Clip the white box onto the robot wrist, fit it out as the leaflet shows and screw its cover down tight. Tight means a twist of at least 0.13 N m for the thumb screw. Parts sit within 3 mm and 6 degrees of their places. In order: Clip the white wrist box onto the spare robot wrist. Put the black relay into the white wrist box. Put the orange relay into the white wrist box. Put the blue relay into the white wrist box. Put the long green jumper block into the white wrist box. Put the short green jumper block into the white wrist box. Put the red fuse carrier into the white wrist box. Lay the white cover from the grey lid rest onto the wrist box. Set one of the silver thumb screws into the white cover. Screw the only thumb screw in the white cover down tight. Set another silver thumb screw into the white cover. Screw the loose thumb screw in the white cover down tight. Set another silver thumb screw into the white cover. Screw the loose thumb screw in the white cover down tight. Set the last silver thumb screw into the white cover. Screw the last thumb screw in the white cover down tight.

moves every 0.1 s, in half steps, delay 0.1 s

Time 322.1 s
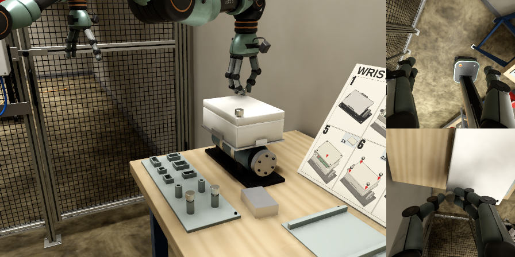C520 R533548469499600501420500440016t500480645i512513646m488512647e484491405 L404534535500600500581500442126t500575645i512426647m488426647e362502472

Ri500496500m500495500
R499498499500516500500i500496500m500499499
R499498499500546500500i500496500m500500499
R500498497500572500500t500502500i500499500m500497499
R499496499500592500500t500507498i500496498m500492498
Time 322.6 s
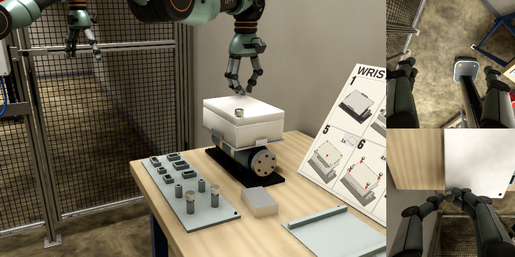C520 R533548469499600501405499468013t500480645i512509646m488511647e484491405 L404534535500600500581500442126t500575645i512426647m488426647e362502472

R499496499500604500500t500511496i500494497m500489496
R500498500500606500500t500513495i500492496m500487495
R501498499500606500500t500513495i500491496m500486494
R500496497501604499500t500513495
R500498497501606499500m500486494
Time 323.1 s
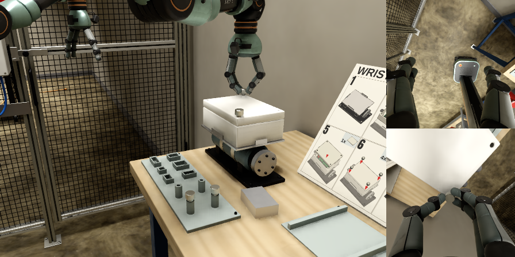C520 R533548469500600501415499553009t500483645i512508645m488510647e484491406 L404534535500600500581500442126t500575645i512426647m488426647e363502472

R500498497500604500500
R500496497500606500500
R500498497500602500500
R500498497500606500500
R499496496501604501500
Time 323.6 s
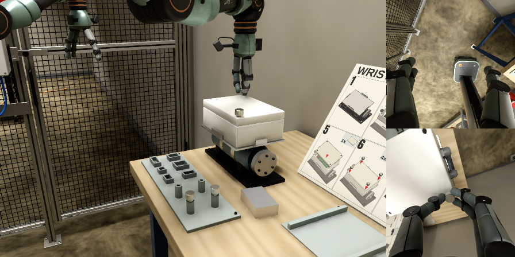C520 R533549470502600501508499600009t500483645i512508645m488510647e484491406 L404534535500600500581500442126t500575645i512426647m488426647e362502472

R499498496501604501500
R499498496500606500500
R497496494500606500500
R497498494501604501500
R497498494501606501500
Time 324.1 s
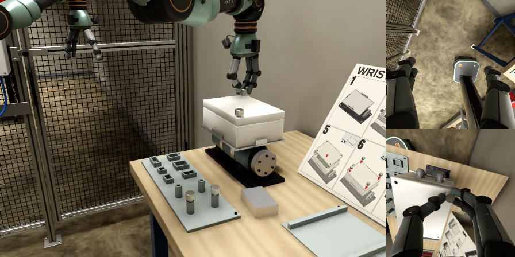C520 R534549470502600500588499548009t500483645i512508645m488510647e484492405 L404534535500600500581500442126t500575645i512426647m488426647e362502472

R497496494499606501500
R496496496499604501500
R496496496500606500500
R496496496501606501500m500485494
R496498496501606501500
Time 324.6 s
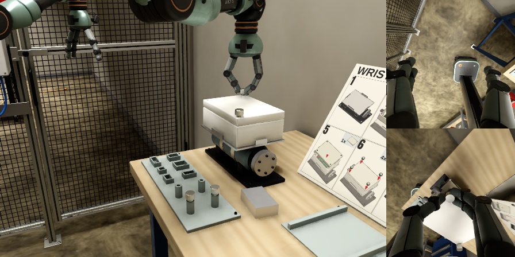C520 R534549469500600499588499452009t500483645i512508645m488510647e484491406 L404534535500600500581500442126t500575645i512426647m488426647e362502472

R494498497500604500500
R494498497500606500500
R496498499501604501500
R496496499501606501500
R496496499500598500500
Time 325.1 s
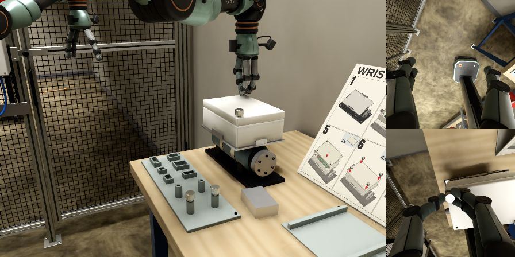C520 R534549469499600500508500400009t500483645i512508645m488510647e485491405 L404534535500600500581500442126t500575645i512426647m488426647e362502472

R496498499500584500500
R497496500501560499500t500510496i500495498m500487494
R497496500501528499500t500509496i500496498m500488494
Rt500510496i500495498m500487494
Rt500512495i500493497m500486493
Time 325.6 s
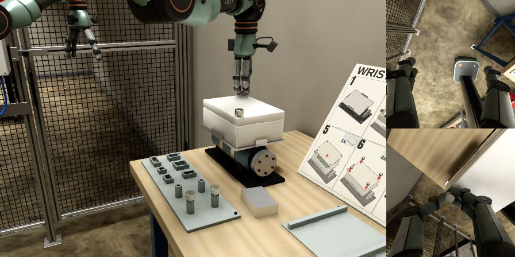C520 R533549469499600500463500407010t500482645i512508646m488510647e484491405 L404534535500600500581500442126t500575645i512426647m488426647e362502472

Rt500513495m500485493
Rt500507498i500496499m500492497
Rt500499500i500501500m500500501
Rt500498500i500502500m500502500
Rt500497500i500503500m500502500
R497498500t500496500i500504500m500503499
Rt500496500i500509500m500508499
Rt500499500i500511500m500510499
Rt500501500i500510500m500507499
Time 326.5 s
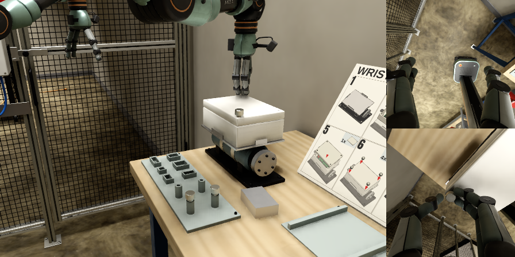C520 R533548469499600501464500407023t500477645i512517646m488518646e484491406 L404534535500600500581500442126t500575645i512426647m488426647e362502472

R499498496500482500500i500504500m500503500
R499498496500454500500i500500501
R499498496500428500500
R500498497500408500500
R499498499499400499500m500499500
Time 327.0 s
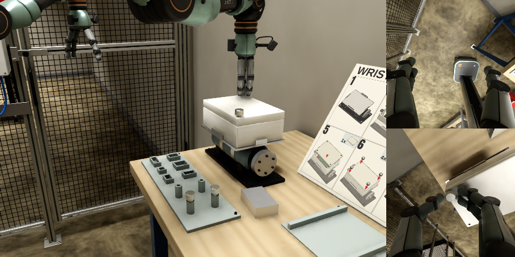C520 R533549469499600500514500401025t500479645i512521647m488521646e484491405 L404534535500600500581500442126t500575645i512426647m488426647e362502472

R499498499499394499500
R497498497500396500500
R499496496500396500500
R499496496500396500500
R499498499500396500500
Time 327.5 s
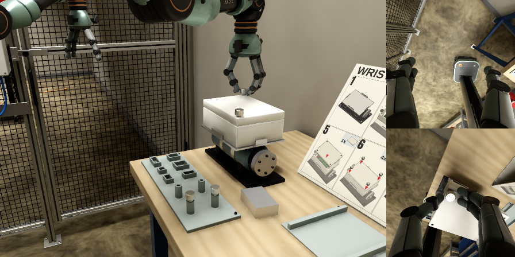C520 R534548469500600499590499457025t500479645i512520647m488520646e484491406 L404534535500600500581500442126t500575645i512426647m488426647e362502472

R499498499500394500500
R497498497500396500500
R497498497500394500500
R499498496500394500500
R500496497500396500500
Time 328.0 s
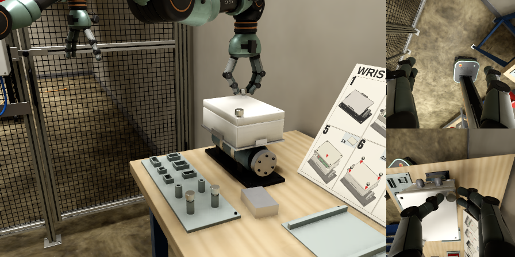C520 R533549469501600499585499553025t500479645i512520647m488520646e484491406 L404534535500600500581500442126t500575645i512426647m488426647e362502472

R499496499500396500500
R499498499500396500500
R497498497500394500500
R497498497500398500500
R497498497500396500500
